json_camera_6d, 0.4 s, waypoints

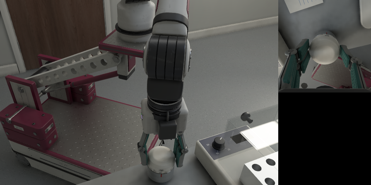R 49 140 593, 1 80 59, -99 7 -7, 63. Camera 521, -1 -81 -59
{"arm": {"position": [0.049, 0.140, 0.593], "rotation": [0.100, 0.591, -0.800, -0.995, 0.068, -0.075], "gripper": 0.063}}

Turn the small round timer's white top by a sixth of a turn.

{"arm": {"position": [0.049, 0.128, 0.584], "rotation": [0.105, 0.587, -0.803, -0.994, 0.064, -0.083], "gripper": 0.078}}
